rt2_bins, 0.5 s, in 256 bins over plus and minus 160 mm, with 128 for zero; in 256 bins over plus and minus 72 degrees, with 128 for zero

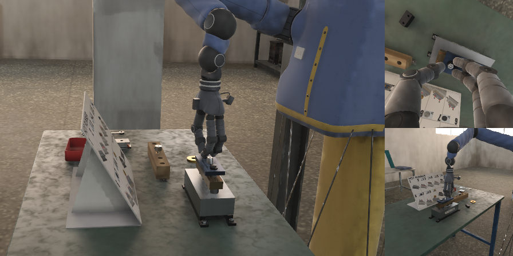R 619 184 155, 1 1 -100, -12 99 1, 16, tips 0 -20 176, 15 19 178, -15 18 178. Base. Camera 1184 1355 604, -39 -88 -29, -92 39 5

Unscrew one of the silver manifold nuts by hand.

0 126 129 127 128 129 37 233 128 130 128 128 126 128 128 126 128 128 128 128
